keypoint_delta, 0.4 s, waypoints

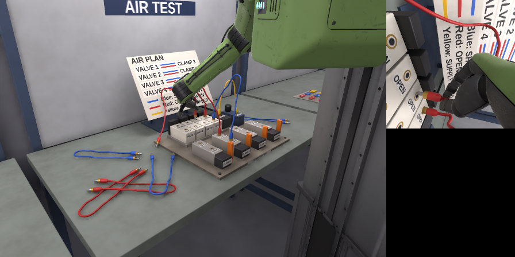R 10 374 1122, 61 57 55, -65 -3 76, 0, tips 19 37 125, 21 56 126, 6 34 92, -11 46 115. Base. Camera 1361, 0 39 92, 100 0 0

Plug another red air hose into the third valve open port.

R500500500500500500500500500t500503500i500498500m500500500r500500500 B500500500
